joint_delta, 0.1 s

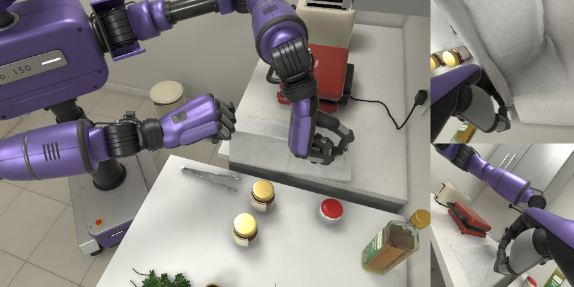R joints 105 -11 -99 72 -38 8 138, 635 535 1055, 3 64 -77, 4 77 64, 0, tips 29 70 196, 33 90 198, 12 79 110, -18 75 98, -39 73 89. L joints 129 68 -117 91 81 -68 -89, 859 804 1032, 57 67 -47, -7 61 79, 0, tips 27 -69 196, 32 -92 198, 12 -79 110, -18 -75 98, -39 -73 89. Torso joints 341. Camera 1203 285 1754, -59 21 -78, 42 91 -7

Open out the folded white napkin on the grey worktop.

R531500499504515502507500t501510496i502490495m500500500r500501500l501500500 L524497504498504480498500t503488495i502511495m500501500r499499500l501499500 T478
